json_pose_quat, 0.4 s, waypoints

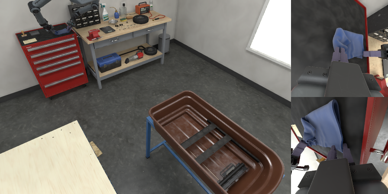R 490 -29 984, 21 59 -78, -23 -74 -63, 23. L 552 151 1021, 43 -61 -67, -44 -79 44, 4. Base. Camera -1779 1496 2049, 40 -62 -68, -84 -55 0
{"right": {"position": [0.490, -0.029, 0.984], "rotation": [0.328, -0.932, 0.143, -0.061], "gripper": 0.023}, "left": {"position": [0.552, 0.151, 1.021], "rotation": [0.291, 0.900, -0.151, 0.287], "gripper": 0.004}, "base": [0.000, 0.000, 0.000]}

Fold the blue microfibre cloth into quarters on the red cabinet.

{"right": {"position": [0.490, -0.029, 0.985], "gripper": 0.016}, "left": {"rotation": [0.290, 0.900, -0.151, 0.287], "gripper": 0.000}}
